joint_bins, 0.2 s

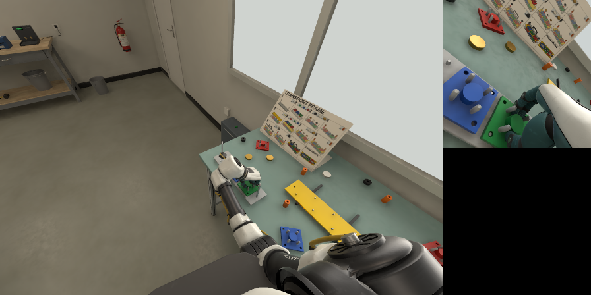R joints 14 -2 78 -40 -92 79, 433 -322 855, -10 -3 -99, 14 -99 1, 26, tips 15 26 124, 23 67 125, 7 68 125, -9 42 56, -22 42 51. Torso joints 453. Base. Head -22 45. Camera 66 -34 1558, 65 -26 -71, -37 -93 0

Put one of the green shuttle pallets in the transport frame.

128 128 128 128 128 128 117 128 122 128 128 135 128 128 135 128 128 127 130 128 127 130 128 128 128 128 128 128
